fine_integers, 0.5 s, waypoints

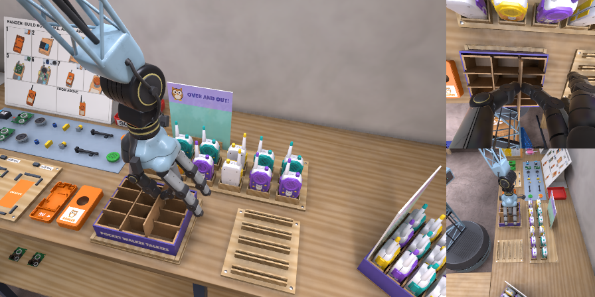R 597 231 97, 2 -7 -100, 45 -89 7, 0, tips 0 -11 174, 30 99 175, 0 8 177, -30 100 175. Camera 341 -167 650, 57 48 -67, 66 -75 3
59732,23146,9720,29846,7178,-17,0,0,-1132,17442,3034,9949,17491,0,775,17728,-3034,9978,17461

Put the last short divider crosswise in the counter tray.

59732,23148,6920,29727,7286,-11,15,0,1294,16102,3034,9926,17504,0,-3135,15067,-3034,9949,17476
